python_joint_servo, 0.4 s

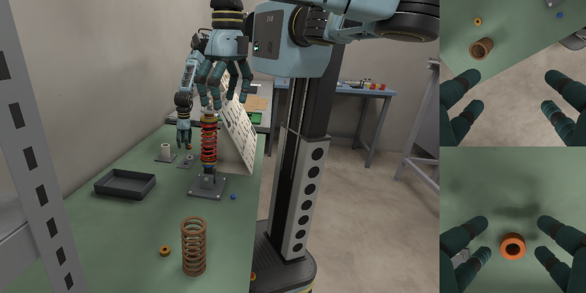R joints 67 56 -122 98 -117 44 -10, 357 -293 27, 0 0 -100, -39 -92 0, 48, tips 19 -32 131, 19 32 131, -19 32 131, -19 -32 131. L joints 99 84 -88 123 -83 99 -111, 378 337 394, 0 0 -100, -87 -50 0, 63, tips 18 39 131, 19 -40 131, -19 -40 131, -19 40 131. Torso joints 808. Base. Camera 550 828 511, -29 -87 -40, -95 31 3
right.servo_j([1.177, 0.977, -2.122, 1.706, -2.037, 0.766, -0.176])
right.gripper.move(0.048)
right.move_thumb(0.019, -0.032, 0.131)
right.move_index(0.019, 0.032, 0.131)
right.move_middle(-0.019, 0.032, 0.131)
right.move_ring(-0.019, -0.032, 0.131)
left.servo_j([1.724, 1.469, -1.529, 2.144, -1.449, 1.722, -1.936])
left.gripper.move(0.063)
left.move_thumb(0.018, 0.039, 0.131)
left.move_index(0.019, -0.040, 0.131)
left.move_middle(-0.019, -0.040, 0.131)
left.move_ring(-0.019, 0.040, 0.131)
torso.move(0.808)
base.move(0.000, 0.000, 0.000)

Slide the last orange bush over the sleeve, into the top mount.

right.servo_j([1.151, 0.952, -2.125, 1.666, -2.045, 0.738, -0.171])
right.move_middle(-0.019, 0.032, 0.132)
right.move_ring(-0.019, -0.031, 0.131)
left.servo_j([1.723, 1.471, -1.530, 2.144, -1.450, 1.721, -1.937])
left.move_thumb(0.018, 0.040, 0.131)
left.move_index(0.019, -0.041, 0.131)
